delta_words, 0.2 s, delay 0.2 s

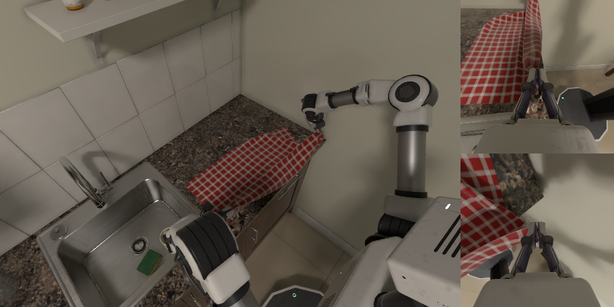R 381 762 784, 40 86 30, 84 -48 25, 3. L -32 793 389, 70 40 58, 64 0 -77, 3. Camera 1835, -3 76 64, 100 3 0

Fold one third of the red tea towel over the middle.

R left 52 up 63 away 47 tipaway 11 cw 7 tipleft 10 open 3 L left 44 up 54 away 41 ccw 6 close 3
